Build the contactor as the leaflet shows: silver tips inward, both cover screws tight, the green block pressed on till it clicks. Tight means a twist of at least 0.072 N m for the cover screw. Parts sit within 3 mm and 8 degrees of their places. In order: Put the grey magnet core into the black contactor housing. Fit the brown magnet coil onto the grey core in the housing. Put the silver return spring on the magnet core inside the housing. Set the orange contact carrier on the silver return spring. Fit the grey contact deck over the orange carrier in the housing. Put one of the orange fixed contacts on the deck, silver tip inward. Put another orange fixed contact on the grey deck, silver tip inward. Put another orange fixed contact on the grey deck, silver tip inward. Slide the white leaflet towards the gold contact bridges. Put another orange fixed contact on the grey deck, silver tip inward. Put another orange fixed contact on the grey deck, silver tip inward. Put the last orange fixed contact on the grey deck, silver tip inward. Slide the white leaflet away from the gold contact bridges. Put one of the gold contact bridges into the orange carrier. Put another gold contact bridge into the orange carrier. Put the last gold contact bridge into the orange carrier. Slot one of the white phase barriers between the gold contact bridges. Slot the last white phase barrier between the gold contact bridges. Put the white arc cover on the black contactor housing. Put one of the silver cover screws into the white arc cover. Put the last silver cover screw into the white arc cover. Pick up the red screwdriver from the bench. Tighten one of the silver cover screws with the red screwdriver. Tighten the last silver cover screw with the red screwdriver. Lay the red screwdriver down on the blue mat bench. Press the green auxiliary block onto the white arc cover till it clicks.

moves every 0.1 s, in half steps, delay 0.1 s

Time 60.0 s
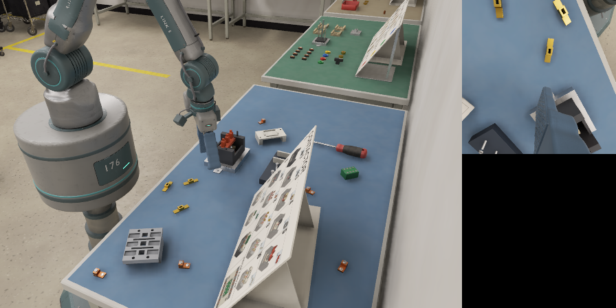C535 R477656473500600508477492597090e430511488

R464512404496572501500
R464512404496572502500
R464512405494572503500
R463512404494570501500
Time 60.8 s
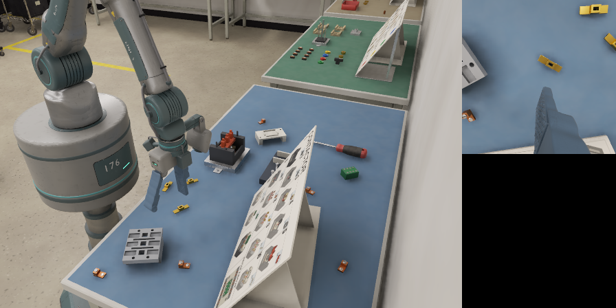C535 R463661435503600503571496571090e424515467

R464512405496570505500
R465512406498570503500
R468514414498570504500
R472520424497564503500
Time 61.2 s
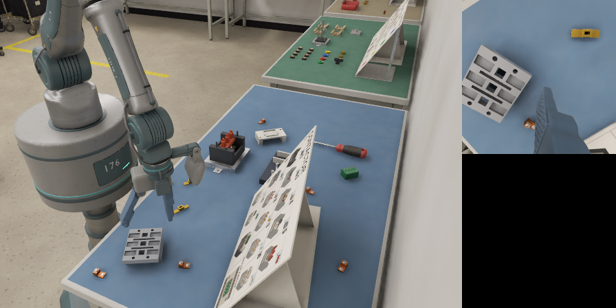C535 R456664415501600501596499528090e421519456

R480532451498540502500
R491540475498516500500
R496528494
hold
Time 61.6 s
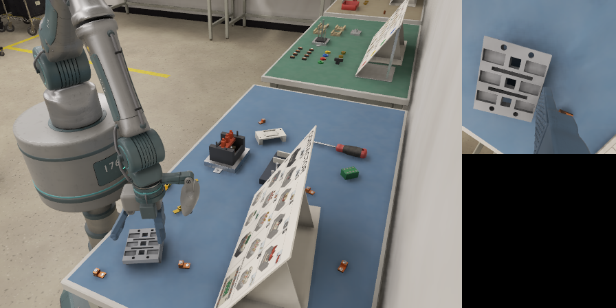C535 R452671406500600501600500503090e421526447

hold
hold
hold
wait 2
R502498506
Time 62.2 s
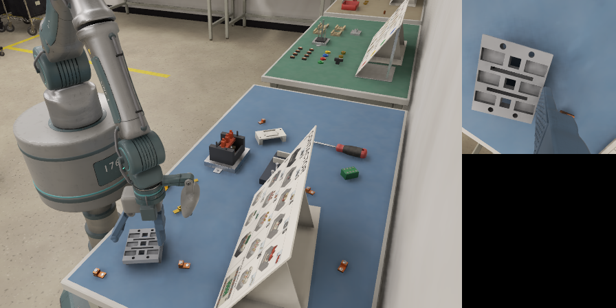C535 R452672406500600500600500504090e422526447

hold
R502496506
hold
hold
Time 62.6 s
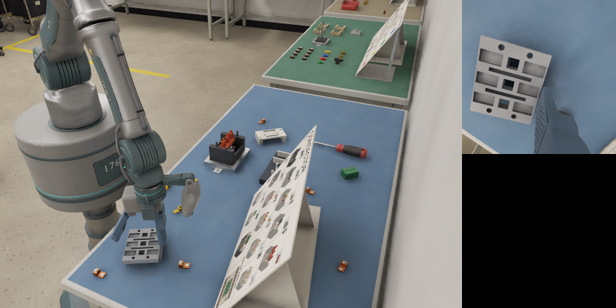C535 R453672406500600500600500504090e422526447

hold
R502502504
R502508506500500502500
R502520506
R502530504
